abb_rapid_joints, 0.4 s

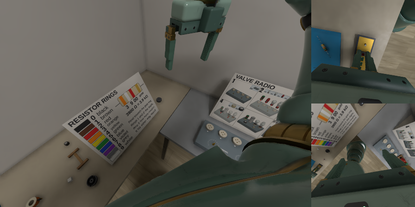R joints 130 54 -88 118 -107 135 -161, 341 -230 463, 0 0 -100, 0 -100 0, 110. L joints 88 128 -138 127 75 -48 -41, 85 464 39, 6 -10 -99, -86 -51 0, 14. Torso joints 375. Base. Camera 123 -31 607, 58 -26 -77, -41 -91 0
T_ROB_R: MoveAbsJ [130.1,53.8,-87.6,117.9,-106.8,135.1,-161.0], vmax, fine, tool0;
T_ROB_R: g_MoveTo 110.0;
T_ROB_L: MoveAbsJ [87.5,128.1,-137.8,126.7,75.0,-48.3,-41.5], vmax, fine, tool0;
T_ROB_L: g_MoveTo 13.9;
Set_torso [375.3];
Set_base [0.0,0.0,0.0];

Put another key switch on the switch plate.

T_ROB_R: MoveAbsJ [130.2,53.6,-87.7,117.6,-106.8,135.2,-161.2], vmax, fine, tool0;
T_ROB_L: MoveAbsJ [84.0,128.7,-128.3,132.6,80.4,-55.3,-36.4], vmax, fine, tool0;
Set_torso [374.1];
Set_base [0.1,-0.1,0.0];
